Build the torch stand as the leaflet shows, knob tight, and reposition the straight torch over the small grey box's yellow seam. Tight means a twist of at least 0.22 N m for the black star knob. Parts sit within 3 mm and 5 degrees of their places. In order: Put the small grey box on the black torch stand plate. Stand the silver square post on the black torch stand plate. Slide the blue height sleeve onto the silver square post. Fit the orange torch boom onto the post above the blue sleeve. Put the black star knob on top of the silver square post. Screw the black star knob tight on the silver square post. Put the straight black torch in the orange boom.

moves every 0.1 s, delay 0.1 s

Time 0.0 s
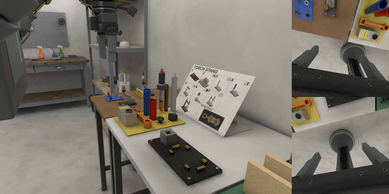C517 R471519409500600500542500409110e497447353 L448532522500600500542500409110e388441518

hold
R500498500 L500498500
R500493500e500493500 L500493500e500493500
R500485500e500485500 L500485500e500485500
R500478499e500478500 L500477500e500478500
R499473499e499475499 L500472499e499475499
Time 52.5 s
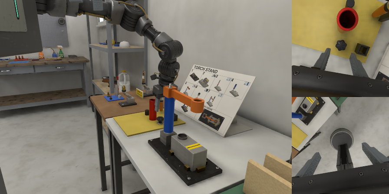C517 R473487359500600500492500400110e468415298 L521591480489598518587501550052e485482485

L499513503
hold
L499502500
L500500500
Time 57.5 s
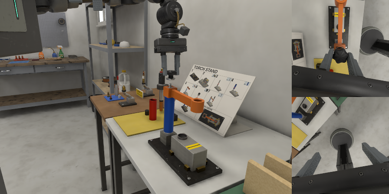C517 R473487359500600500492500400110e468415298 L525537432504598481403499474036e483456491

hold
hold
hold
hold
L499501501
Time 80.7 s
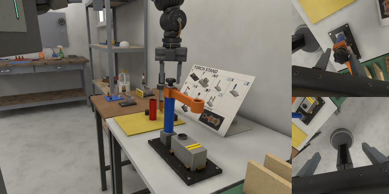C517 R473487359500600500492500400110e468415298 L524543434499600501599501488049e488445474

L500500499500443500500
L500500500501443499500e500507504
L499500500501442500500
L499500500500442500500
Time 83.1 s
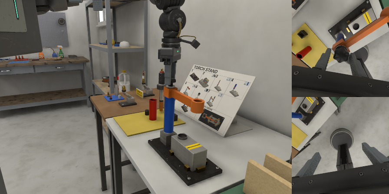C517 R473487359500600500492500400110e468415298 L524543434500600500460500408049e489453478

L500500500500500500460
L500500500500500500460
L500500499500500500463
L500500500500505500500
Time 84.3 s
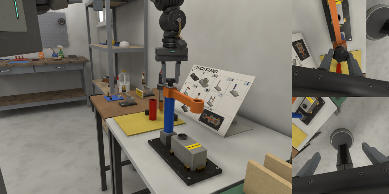C517 R473487359500600500492500400110e468415298 L524543434501600500401501516037e488446475

L499500500500558501500
L499500500500559501500e500500500
L498500500500558501500e500501501
L498500501500558501500
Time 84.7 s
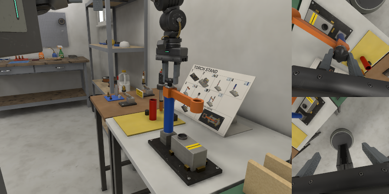C517 R473487359500600500492500400110e468415298 L524544433500600500443500582037e488445475

L499500501500559501500e500501501
L499500500500559501500
L499500500500558501500e501503500
L498500501500558501500
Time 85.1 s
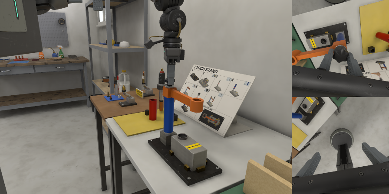C517 R473487359500600500492500400110e468415298 L524544433500600500520500598037e488445475

L499500501500558501500e500502501
L499500501500558501500
L499500501500558501500e501500497
L499500501500559500500e501501498
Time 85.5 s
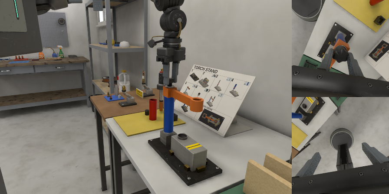C517 R473487359500600500492500400110e468415298 L524544434500600500585500553037e488445475

L499500501501558500500
L499500501500558500500e501502499
L500500501500559501500
L500500501500558501500
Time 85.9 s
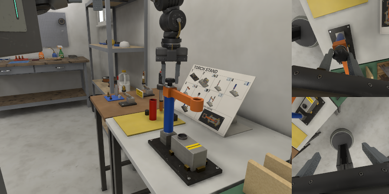C517 R473487359500600500492500400110e468415298 L524544434500600500597500476037e488445475

L500500500500559500500
L499500500500554500500
L499500500501534500500
hold
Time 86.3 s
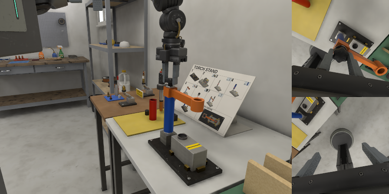C517 R473487359500600500492500400110e468415298 L524544434500600501560500420037e488442473

hold
L500500501
L500500501500500501514
L500500501500500500512
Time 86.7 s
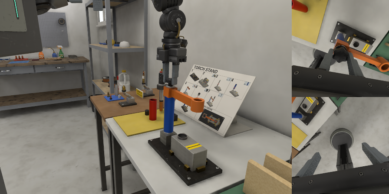C517 R473487359500600500492500400110e468415298 L524544434500600500558500419037e488442473

hold
hold
hold
L500500499500486500500
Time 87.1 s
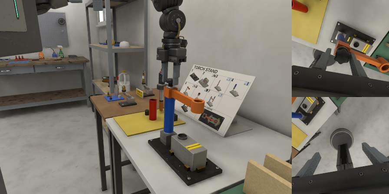C517 R473487359500600500492500400110e468415298 L524544434500600501558500419049e488442473

L500500499500464500500
L500500500500448500500
L500500501500443500500
L499500500500442500500
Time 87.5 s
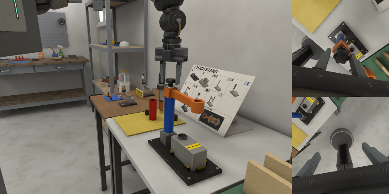C517 R473487359500600500492500400110e468415298 L524544434500600501594500466049e488446475

L499500500500441500500
L500500500500442500500
L500500500500442500500
L500500499500443500500e500506503
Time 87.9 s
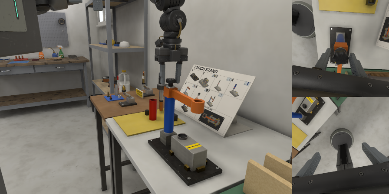C517 R473487359500600500492500400110e468415298 L524544434499600500589501545049e489451477

L500500500500442500500
L500499500501442500500e500501500
L499500500501442500500e500501500
L499499499500442500500
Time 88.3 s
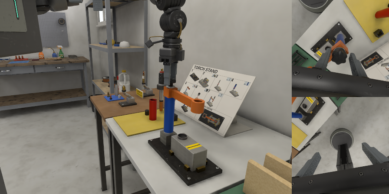C517 R473487359500600500492500400110e468415298 L524544434499600500530500595049e489452477

L500500500500442500500e500499500
L500500501500442500500
L500500500500442500500e500498499
L499501500500441500500e500500500
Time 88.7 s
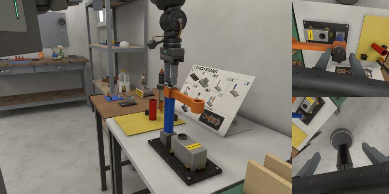C517 R473487359500600500492500400110e468415298 L524544434499600499451500587049e489452478

L500499500501443500500
L500499499500442500500e500499500
L500500500500441500500
L500499500500441500500e500500500
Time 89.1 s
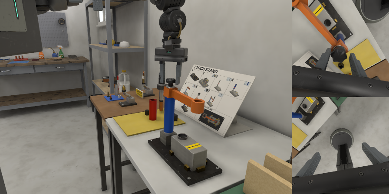C517 R473487359500600500492500400110e468415298 L524544434500600500403500526049e489452478

L499501500500442500500e500498499
L500500500500442500500
L500500500500442500500e500499499
L500500500500441500500e500499499
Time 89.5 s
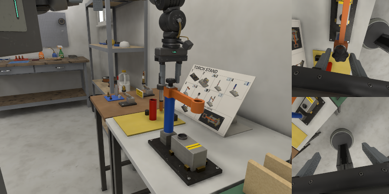C517 R473487359500600500492500400110e468415298 L524544434500600499410500457049e489452478

L500499500501443500500
L499499500500457500500
L500500500500477500500
hold
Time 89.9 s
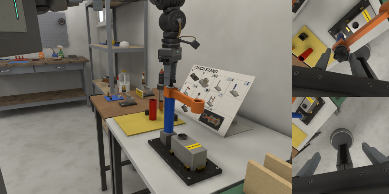C517 R473487359500600500492500400110e468415298 L524544434500600500457500410049e489453478

L500500500500500500460
L499500500500501500460
L499500500500500500460
L500500499500500500460
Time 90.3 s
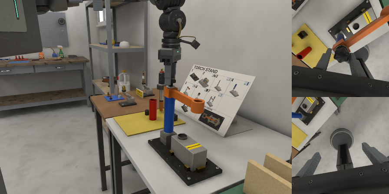C517 R473487359500600500492500400110e468415298 L524544434500600500459500409037e489454478

L500500500500501500490
L500500500500515500490
L500500500500537500490e499492499
L500500500500553500500
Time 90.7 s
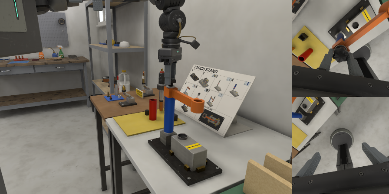C517 R473487359500600500492500400110e468415298 L524544434500600500440500420037e489452478

L500500500500559500500
L500500499500560501500e500490495
L500500499500561501500
L499500499500561501500e499487495
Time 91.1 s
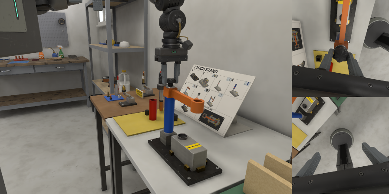C517 R473487359500600500492500400110e468415298 L524544434500600500401500489037e489448476

L499500500500560501500
L499500500500559501500e500495497
L499500500500560501500
L499500500500560501500e500500500
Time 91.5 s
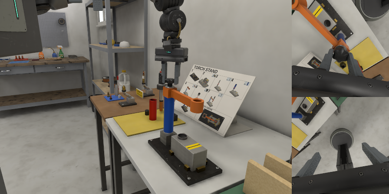C517 R473487359500600500492500400110e468415298 L525544433500600500425500566037e488445475

L498500500500560501500
L498500501500559501500e500502501
L498500501500560501500e500503502
L498500501500561501500
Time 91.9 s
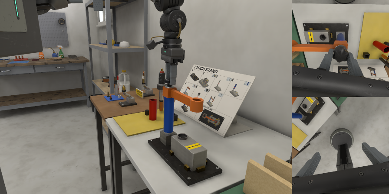C517 R473487359500600500492500400110e468415298 L525544433500600500498500600037e488446475

L498500501500560501500e501501498
L498500501500559501500
L499500501500560501500e501502499
L499500501500560501500
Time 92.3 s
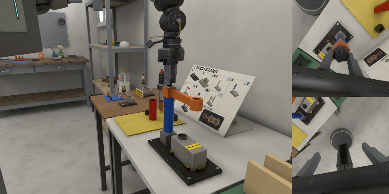C517 R473487359500600500492500400110e468415298 L524544433500600500566500576037e488446475

L499500501500559501500e501504500
L499500501500552501500
L499500501500538501500
L499500501500529500500
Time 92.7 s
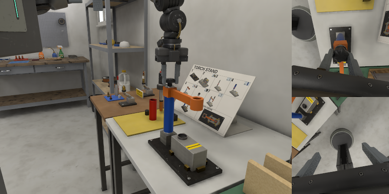C517 R473487359500600500492500400110e468415298 L524544433500600500600500505037e488446475

L499500501500526500500e500499499
L500500501500526501500e501505501
L500500501500525501500
L499500501500519500500
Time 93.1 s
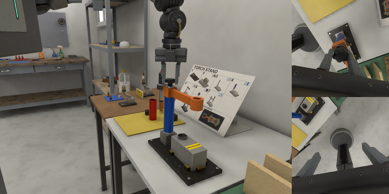C517 R473487359500600500492500400110e468415298 L524544433500600500596500471037e489446475

L499500501500511500500
hold
hold
L500500501500501501515
hold
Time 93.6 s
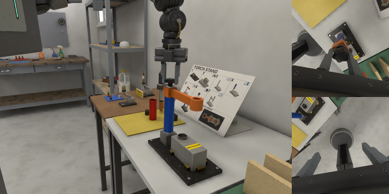C517 R473487359500600500492500400110e468415298 L524544433500600501593500463037e488446475

hold
L500499500500500500500
hold
L499494499
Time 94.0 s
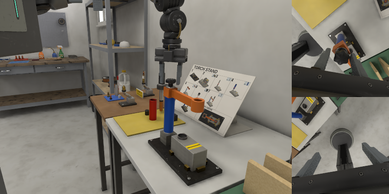C517 R473487359500600500492500400110e468415298 L524544434499600501593501462052e489446474

L499487499500500500506
L500480503
L500479507
L500480520500498500500
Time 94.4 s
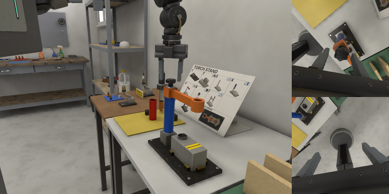C517 R473487359500600500492500400110e468415298 L524539434500600501593501462058e487442476

L499484534500495500500
L499488548500491500500
L499492555500489500500
L499495559500488500500
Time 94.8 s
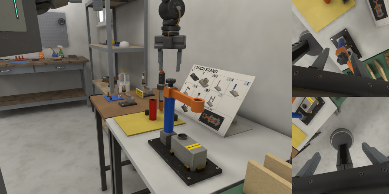C517 R473487359500600500492500400110e468415298 L524533446500600501595500468058e483439484

L499498560500488500500
L499500559500488500500
L499502558501488500500
L499504558501488500500
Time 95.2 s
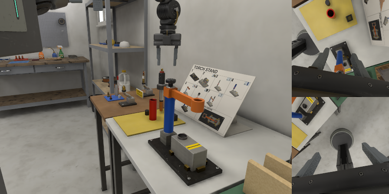C517 R473487359500600500492500400110e468415298 L524532472500600500599500486058e472441501

L499505558501488500500
L499507559500488500500
L499509558500489500500e488508515
L499511557500489500500
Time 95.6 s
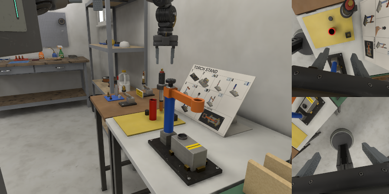C517 R473487359500600500492500400110e468415298 L523534496499600500600501503058e466445509

L499512553501489500500e493516511
L499515546501491500500
L500517535501495500500
L500521523501497499500
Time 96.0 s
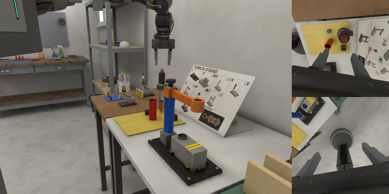C517 R473487359500600500492500400110e468415298 L523540516499600500599501516058e465451512

L500526511e501518503
L499531503500500500500e502522502
L500535500e506524498
L500534500
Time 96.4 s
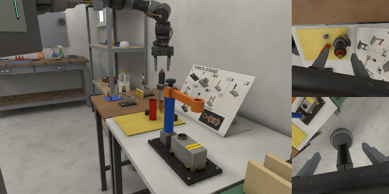C517 R473487359500600500492500400110e468415298 L523551521499600500598501518058e467459512

L501530500
L500522499
L500515499
L499508500
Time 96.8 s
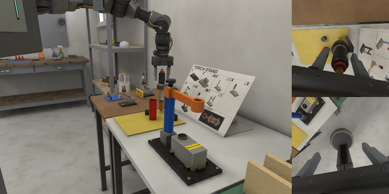C517 R473487359500600500492500400110e468415298 L523562521499600500598501518058e468465511

L499504500
hold
hold
L500499500500500500460
L500499500500500500460
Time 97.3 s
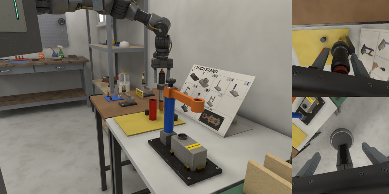C517 R473487359500600500492500400110e468415298 L523564521499600500598501518058e468466511

L500500500500500500460
L500500499500500500460
L500500499500500500466
hold
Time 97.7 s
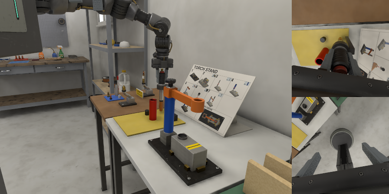C517 R473487359500600500492500400110e468415298 L523564521499600500598501518034e469466511

hold
L500495500500500500500
L500488500
L500475500
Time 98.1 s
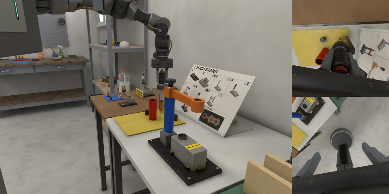C517 R473487359500600500492500400110e468415298 L523563521499600500598501518034e468465511

L500462499
L499452498
L499449498
L499449499
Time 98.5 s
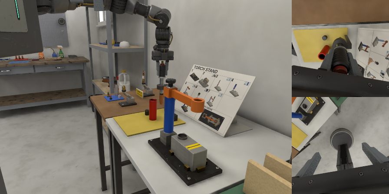C517 R473487359500600500492500400110e468415298 L523548521500600500598500518034e466456513

L500449500
L500452500
L500455499
L500463495
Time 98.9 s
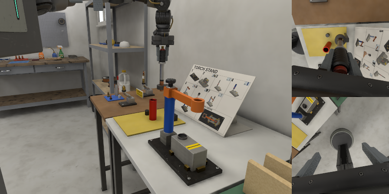C517 R473487359500600500492500400110e468415298 L523529521499600500598501518034e464446512

L501470489e500479493
L503474477e501479491
L505476463e503479489
L507478451e505479485
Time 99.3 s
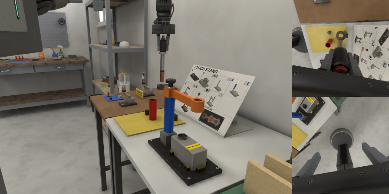C517 R473487359500600500492500400110e468415298 L524518515500600500598500518034e464438509

L508479445e508480482
L508480442e511483479
L507482443e511482476
L507484442500500500500e513481472
